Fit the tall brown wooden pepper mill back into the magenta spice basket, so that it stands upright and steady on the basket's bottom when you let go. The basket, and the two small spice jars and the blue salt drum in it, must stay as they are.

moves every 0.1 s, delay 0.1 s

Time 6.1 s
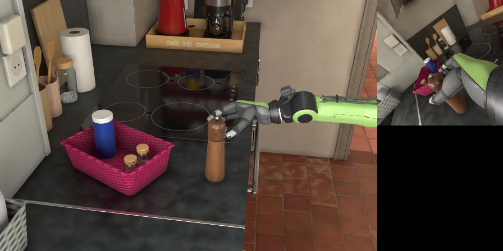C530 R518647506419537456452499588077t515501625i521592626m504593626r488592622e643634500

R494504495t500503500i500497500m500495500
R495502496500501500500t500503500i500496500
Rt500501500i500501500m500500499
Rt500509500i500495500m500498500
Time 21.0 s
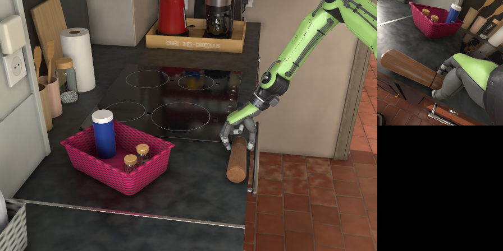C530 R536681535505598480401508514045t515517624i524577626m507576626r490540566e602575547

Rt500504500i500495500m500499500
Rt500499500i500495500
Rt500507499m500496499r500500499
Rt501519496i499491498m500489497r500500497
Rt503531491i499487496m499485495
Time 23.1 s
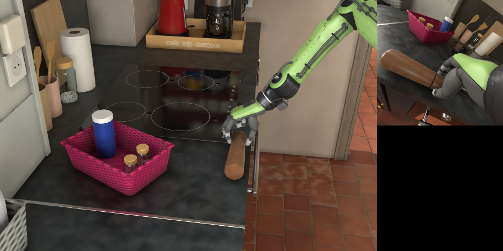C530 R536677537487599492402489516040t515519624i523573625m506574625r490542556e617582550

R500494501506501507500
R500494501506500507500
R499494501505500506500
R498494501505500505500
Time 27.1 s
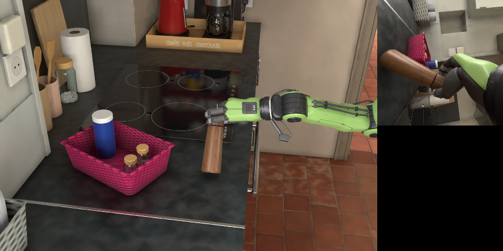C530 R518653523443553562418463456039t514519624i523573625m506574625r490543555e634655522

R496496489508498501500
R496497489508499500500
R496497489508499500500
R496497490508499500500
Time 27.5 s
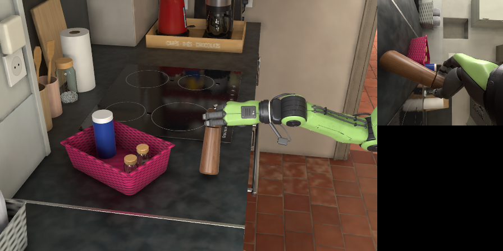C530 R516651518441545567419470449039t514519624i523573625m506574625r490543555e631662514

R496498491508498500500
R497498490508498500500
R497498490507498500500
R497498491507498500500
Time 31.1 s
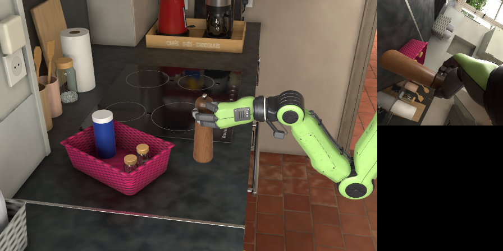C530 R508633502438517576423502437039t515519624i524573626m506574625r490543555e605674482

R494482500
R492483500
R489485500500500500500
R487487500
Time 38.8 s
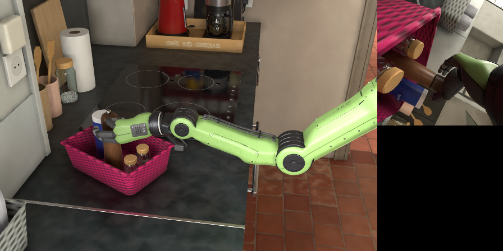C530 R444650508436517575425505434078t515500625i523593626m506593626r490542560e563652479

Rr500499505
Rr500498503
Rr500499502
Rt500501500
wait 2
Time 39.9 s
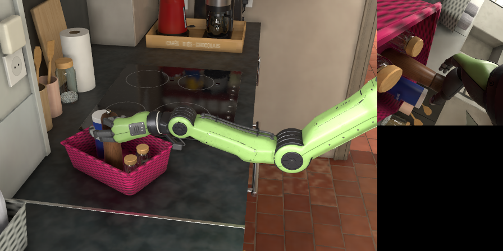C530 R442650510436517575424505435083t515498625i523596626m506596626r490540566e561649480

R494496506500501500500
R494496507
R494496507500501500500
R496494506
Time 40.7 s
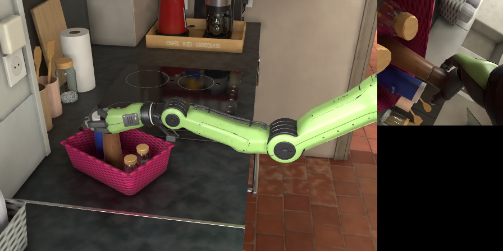C530 R439645515438517576423505436083t515498625i523596626m506596626r490540566e558645482

R509489498
R513487495
R517485492
R522484488500499500500
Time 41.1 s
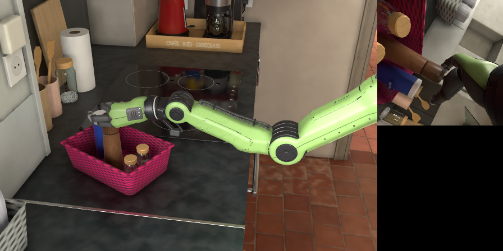C530 R443640514438517576423505436083t515498625i523596626m506596626r490540566e561648481

R526483485500499500500
R530484483500498500500
R534485481500498500500
R536486480500498500500
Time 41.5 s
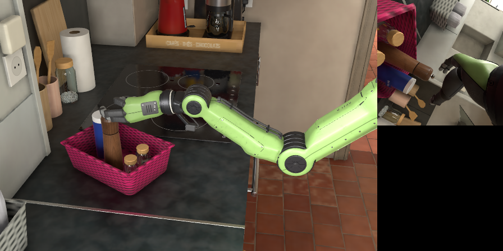C530 R455633506436517575425505434083t515498625i523596626m506596626r490540566e567656477

R536487480500498500500
R535487480500498500500
R534487481500497500500
R531488483
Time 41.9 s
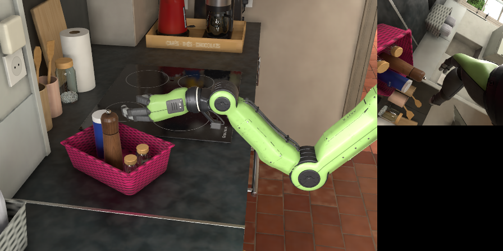C530 R470627497433517572427505431083t515498625i523596626m506596626r490540566e574662471

R525491485500498500500
R514495491
R504499497
R500501500500500500500
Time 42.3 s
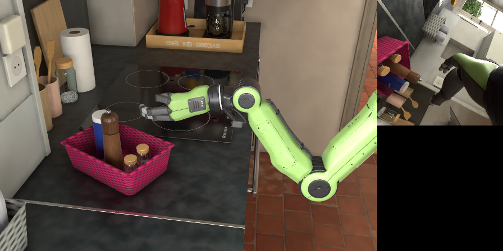C530 R479623491431517570429505430083t515498625i523596626m506596626r490540566e577664467

hold
hold
hold
hold
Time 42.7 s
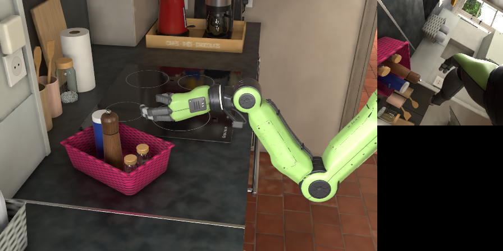C530 R479624491431517570429505429083t515498625i523596626m506596626r490540566e577664467

hold
hold
hold
hold
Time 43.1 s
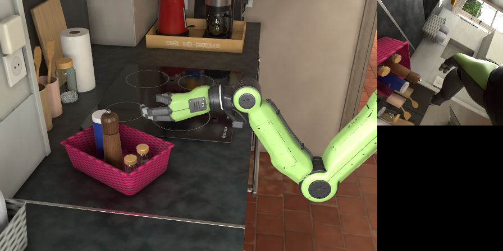C530 R479624491431517570429505430083t515498625i523596626m506596626r490540566e577664467

hold
hold
hold
hold
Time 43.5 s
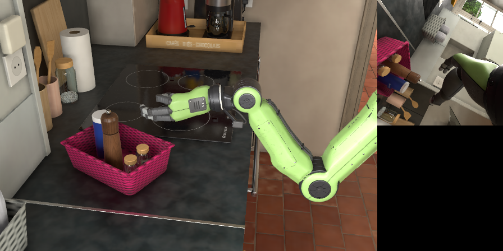C530 R479624491431517570429505430083t515498625i523596626m506596626r490540566e577664467

done
